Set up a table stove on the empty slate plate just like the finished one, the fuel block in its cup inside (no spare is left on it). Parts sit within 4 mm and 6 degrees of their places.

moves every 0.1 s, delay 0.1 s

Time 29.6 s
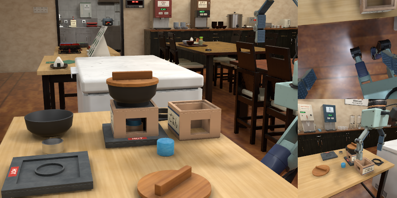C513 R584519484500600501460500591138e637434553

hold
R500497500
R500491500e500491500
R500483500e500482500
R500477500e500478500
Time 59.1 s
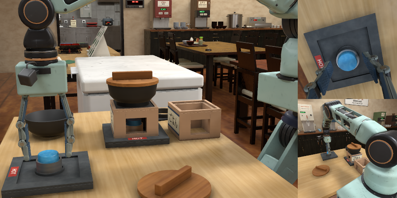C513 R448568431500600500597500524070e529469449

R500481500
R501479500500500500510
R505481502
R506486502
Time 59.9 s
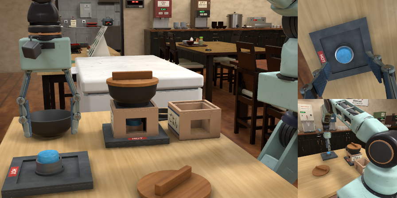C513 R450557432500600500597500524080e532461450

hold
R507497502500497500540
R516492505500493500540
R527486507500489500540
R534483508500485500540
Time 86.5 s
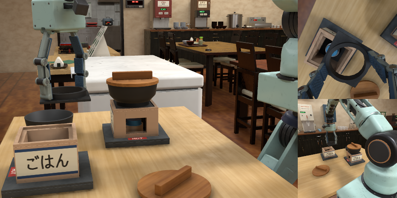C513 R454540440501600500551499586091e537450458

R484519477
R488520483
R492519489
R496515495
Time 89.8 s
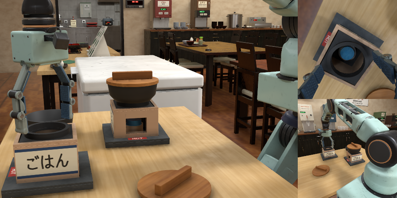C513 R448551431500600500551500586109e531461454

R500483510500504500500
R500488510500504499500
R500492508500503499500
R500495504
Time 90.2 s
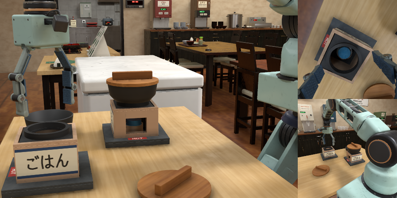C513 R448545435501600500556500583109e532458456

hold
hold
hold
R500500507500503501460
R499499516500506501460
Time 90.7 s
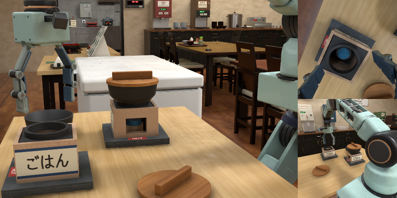C513 R448545436500600500556500583109e532457456

R499497527499510501460
R499498535499513502460
R498497539499514503460
R498497539499514502473
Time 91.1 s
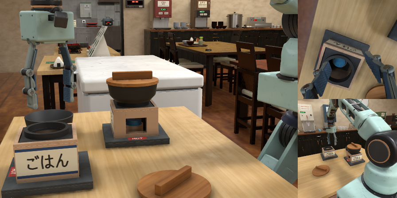C513 R448544448498600499569502572064e534451462

R498497538499514502500
R499497538499514502500
R500500538499513502500
R500504537499512502500
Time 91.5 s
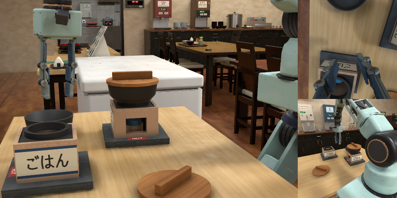C513 R447543463495600498581506558044e535448467

R500507537499510502500
R501509538499509503500
R501510537498509503500
R501510537498510502500
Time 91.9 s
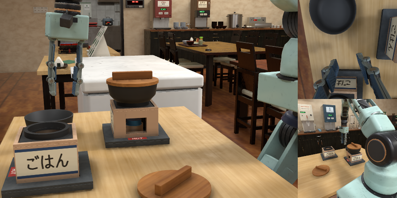C513 R447546482490599497590510542044e536445475

R501510537498510502500
R501510537499509503500
R500511534499508503500
R499515530499506502500
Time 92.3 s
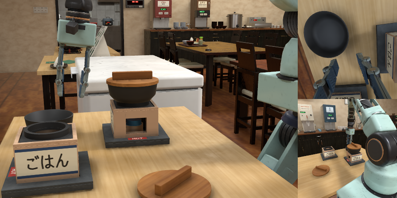C513 R447550496486599496594514530044e535445480

R496520523
R494522515500501500500
R495519509
R497512506
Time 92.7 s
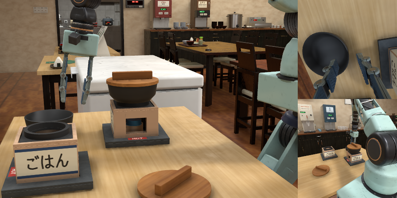C513 R446559507485599495596516524044e530451486

R499505502
hold
R500500500
hold
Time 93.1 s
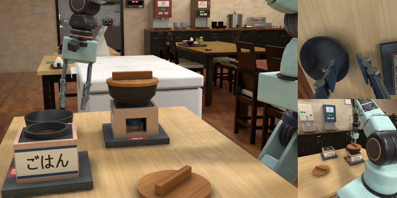C513 R445561508485599495596516524044e530452486

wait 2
R499504500
R499509500
R498515499
R498518499
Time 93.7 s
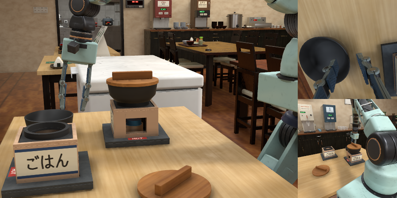C513 R445564508485599496596516524044e528454487

R498518499
R498516500
R498511499
R500507499
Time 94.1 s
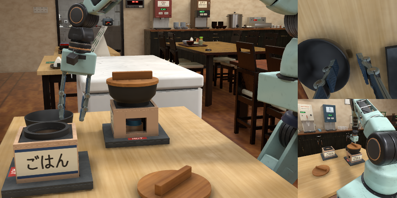C513 R444571508485599496596516524044e526458487

hold
R500501500
hold
hold
R500499500500500500460
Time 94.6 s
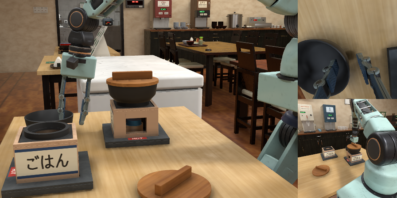C513 R444573508485599496596516524044e526458487

R500499500500500500460
R500500500500500500460
R500500500500500500464
hold
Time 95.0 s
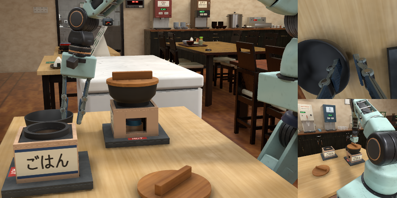C513 R444573508485599496596516524016e526458487

hold
hold
hold
hold
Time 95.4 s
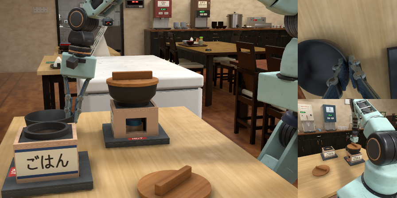C513 R444573508484599496596516524006e526458487

hold
R500498500
R500495499
R500490499
R499485499
R498482500
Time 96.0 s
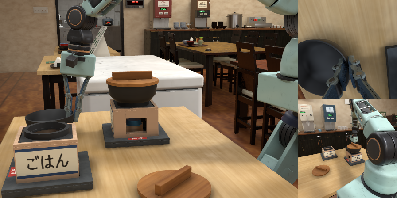C513 R444570507487599496596514524007e526457486

R500480500
R501483500
R499486500
R499490499
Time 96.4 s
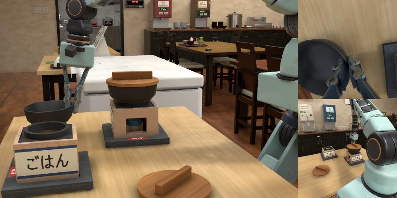C513 R444564507486599496596515524007e528454486

R500493499
R500495500500500503500
hold
R500497499499500502500
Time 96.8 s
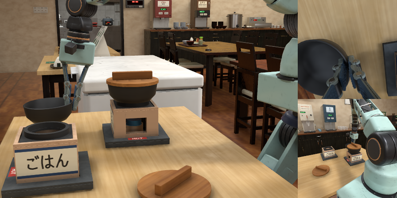C513 R444563507485599496596515524007e529453486

hold
R500496500
R500491499500500503500
R500486497
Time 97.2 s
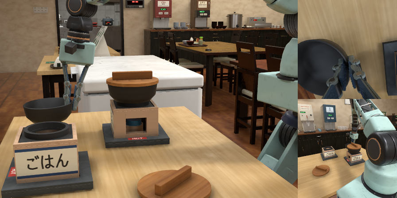C513 R444562507485599496596516524007e529452486

R501478495499500503500
R501473494
R501470492499500503500
R501471490499500503500
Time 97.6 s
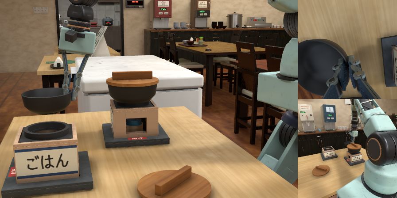C513 R444552504483598495595518524007e533447484

R503475485
R504478480
R505481478
R505481478
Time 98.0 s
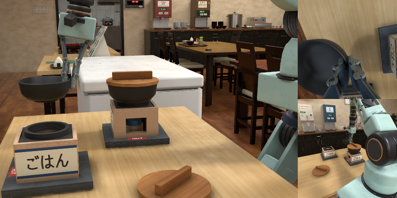C513 R445543496482598495595518524007e538442480

R506484478
R507486476
R508491474
R508494473
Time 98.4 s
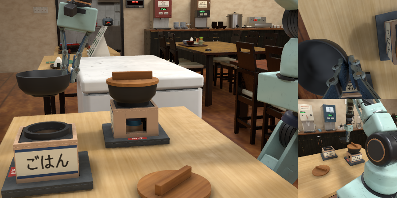C513 R449538486482598495595519524007e542438475

R508497473
R508497473
R508497473
R508497473
